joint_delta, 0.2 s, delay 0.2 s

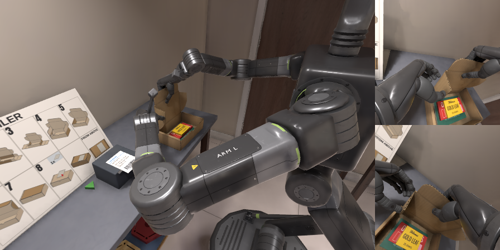R joints 73 20 -66 96 34 -88 61, 566 -28 968, 10 1 -99, 99 6 11, 0, tips 16 38 124, 22 50 126, 3 50 125, -13 48 122, -28 49 109. L joints 66 46 -78 96 75 -20 69, 554 58 933, -3 -87 -50, -100 0 5, 40, tips 15 -17 125, 21 -72 126, 4 -73 125, -12 -73 122, -28 -75 110. Torso joints 284. Base. Camera 97 631 1364, 40 -74 -55, -88 -48 1

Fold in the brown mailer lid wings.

R498499498499497500503500t504534482i497479489m501493496r502493496l500499500 L502470499490442494556499t502499500i500500500m500500500r500499500l500500500 B500500500
